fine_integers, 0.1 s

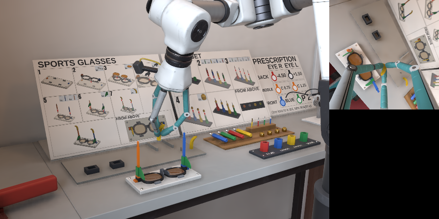R 415 139 106, 42 -4 -91, 40 -89 22, 4, tips 0 -8 199, 8 5 199, -7 4 199. Camera -278 584 369, 81 -54 -24, -55 -83 0
41510,13915,10602,28594,6725,6132,429,0,-800,19856,837,518,19883,-671,396,19932

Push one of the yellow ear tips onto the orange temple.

38512,19338,13112,28620,6661,5975,0,0,104,19554,-429,-238,19336,723,-501,19238
